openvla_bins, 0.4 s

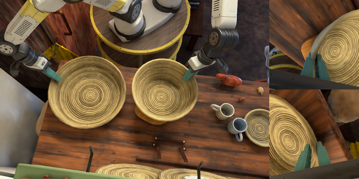R -361 -52 1038, 42 48 77, -81 -17 56, 18. L 232 -52 982, -26 46 85, -85 31 -42, 7. Camera 1022, 0 -35 -93

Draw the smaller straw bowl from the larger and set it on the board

128 128 128 128 128 128 0 128 130 133 128 128 128 0
